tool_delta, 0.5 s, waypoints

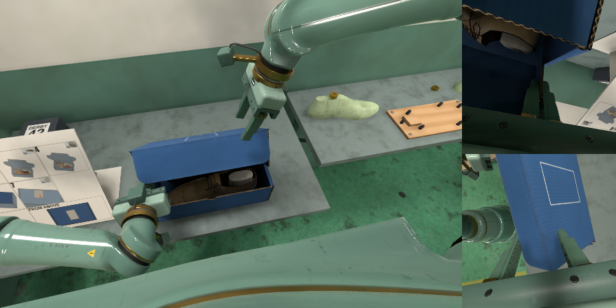R 29 363 313, -32 94 -10, -16 5 99, 58. L -218 504 243, -21 42 88, -96 5 -26, 3. Base. Head -12 57. Camera 669, 0 84 54, 100 0 0

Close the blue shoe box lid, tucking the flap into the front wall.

R537501545503498497499 L500501501500501500501 B500500500 E499500
